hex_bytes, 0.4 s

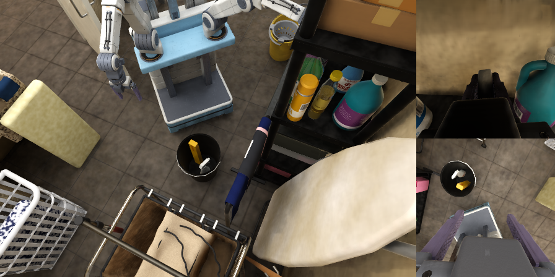R -436 1021 673, 0 100 0, -99 0 13, 80. L 521 785 685, 90 31 -29, -31 1 -95, 24. Camera 2014, -7 91 40, 100 8 0

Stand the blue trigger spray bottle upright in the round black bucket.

8008008008008008000007AD7FF6DC800800800FFF
